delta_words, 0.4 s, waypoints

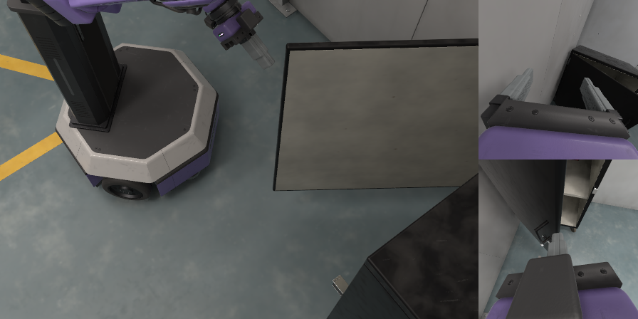R 40 1114 724, 61 57 -55, -57 -17 -80, 0. L 262 893 1234, 84 7 -53, -53 -9 -84, 94. Camera 1959, -1 91 41, 100 2 0

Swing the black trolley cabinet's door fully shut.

R right 58 up 14 away 4 tipaway 10 cw 3 tipright 3 L near 1
